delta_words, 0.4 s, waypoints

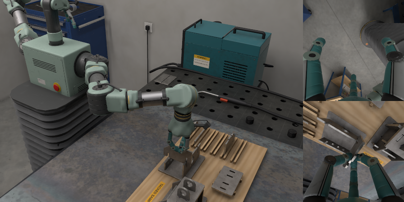R 106 764 868, -1 100 3, -53 2 -85, 1, tips 0 -12 146, 4 4 146, -6 4 144. L -515 581 1761, 0 100 0, 85 0 -53, 142, tips 0 82 147, 71 -41 147, -71 -41 147. Base. Camera 911, 0 54 84, 100 0 0

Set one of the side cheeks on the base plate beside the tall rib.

R down 27 open 19t500523486i476484478m524485481 L right 0 tipaway 0 B500500500
